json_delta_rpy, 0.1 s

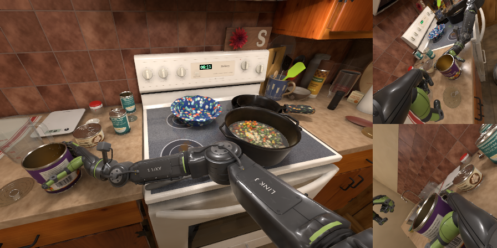R 496 309 85, -18 98 3, 98 18 -1, 96, tips 15 -33 110, 21 128 108, 4 124 113, -13 124 110, -29 121 89. L 454 458 188, 1 -1 -100, -64 77 -1, 23, tips 16 -20 106, 17 -74 107, 6 -43 74, -10 -40 66, -21 -39 59. Camera 108 -16 451, 79 -19 -58, -23 -97 0

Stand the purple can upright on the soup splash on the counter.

{"right": {"position": {"x": 1.5, "y": -7.6, "z": 5.0}}}
